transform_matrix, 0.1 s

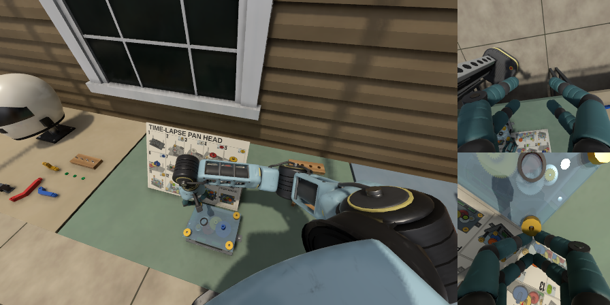R 445 -73 84, 12 -1 -99, 9 100 0, 1, tips 16 -9 128, 19 8 128, -19 4 127, -19 -6 128. L 240 472 371, 0 0 -100, 82 57 0, 40, tips 19 28 131, 19 -28 131, -19 -28 131, -19 27 131. Base. Head -30 48. Camera 131 -38 676, 57 -34 -75, -50 -87 1
right matrix: -0.988 0.087 0.124 0.445 0.086 0.996 -0.010 -0.073 -0.124 0.000 -0.992 0.084; gripper: 0.001; thumb: 0.016 -0.009 0.128; index: 0.019 0.008 0.128; middle: -0.019 0.004 0.127; ring: -0.019 -0.006 0.128
left matrix: -0.573 0.820 0.000 0.240 0.820 0.573 -0.001 0.472 -0.001 -0.001 -1.000 0.371; gripper: 0.040; thumb: 0.019 0.028 0.131; index: 0.019 -0.028 0.131; middle: -0.019 -0.028 0.131; ring: -0.019 0.027 0.131
base: 0.000 0.000 0.000
head: -0.524 0.838

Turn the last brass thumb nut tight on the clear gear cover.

right matrix: -0.989 0.096 0.111 0.433 0.095 0.995 -0.015 -0.073 -0.112 -0.005 -0.994 0.085; gripper: 0.000; thumb: 0.019 -0.008 0.128; index: 0.019 0.003 0.126; middle: -0.019 0.001 0.126; ring: -0.019 -0.003 0.127
left matrix: -0.573 0.820 0.005 0.236 0.820 0.573 -0.001 0.472 -0.004 0.003 -1.000 0.371; ring: -0.019 0.029 0.131
